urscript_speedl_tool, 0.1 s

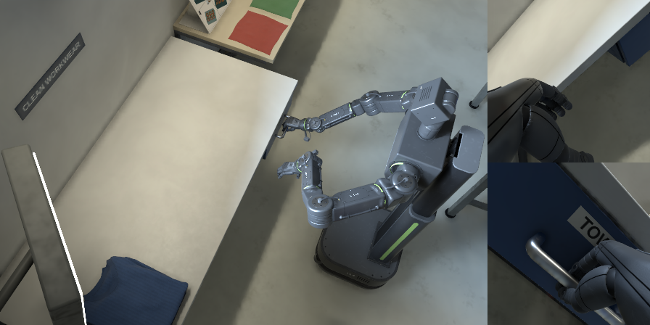R 276 1968 1302, -36 92 15, -85 -39 36, 0, tips 13 38 102, 18 43 106, 4 35 102, -10 36 101, -23 47 92. L 259 1747 918, 13 99 -5, 91 -14 -39, 58, tips 12 -4 104, 18 -75 105, 4 -74 105, -10 -75 102, -23 -77 91. Base. Camera 2641, 3 87 49, 100 -3 0

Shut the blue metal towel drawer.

speedl(in_tool([0.000, 0.015, 0.006, 0.00, 0.00, 0.00]), a=5) # right
rq_move(255) # right
set_thumb([0.000, 0.000, 0.000]) # right
set_index([0.000, 0.000, 0.000]) # right
set_middle([0.000, 0.000, 0.000]) # right
set_ring([0.000, 0.000, 0.000]) # right
set_little([0.000, 0.000, 0.000]) # right
speedl(in_tool([0.000, 0.000, 0.000, 0.00, 0.00, 0.00]), a=5) # left
rq_move(69) # left
set_thumb([0.000, 0.000, 0.000]) # left
set_index([0.000, 0.000, 0.000]) # left
set_middle([0.000, 0.000, 0.000]) # left
set_ring([0.000, 0.000, 0.000]) # left
set_little([0.000, 0.000, 0.000]) # left
set_base([0.000, 0.000, 0.00])
